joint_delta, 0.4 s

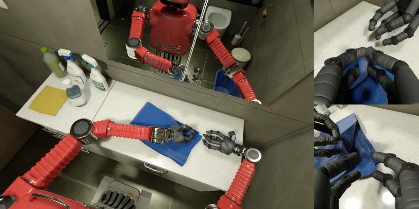R joints 63 53 -25 56 -65 93 -140, 628 -421 63, 29 85 -44, 80 -47 -38, 20, tips 18 -18 146, 18 18 146, -18 18 146, -18 -18 147. L joints 97 -10 -87 69 -120 42 -55, 604 -324 84, 46 -69 -56, -83 -56 1, 0, tips 19 3 147, 18 -6 148, -18 -8 148, -18 8 148. Torso joints 313. Camera 257 -206 922, 48 11 -87, 32 -95 5

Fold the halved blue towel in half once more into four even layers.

R489515522527489504343508t500497500i500503500m500504500r500497500 Lt500473483i500539472m500540472r500459471
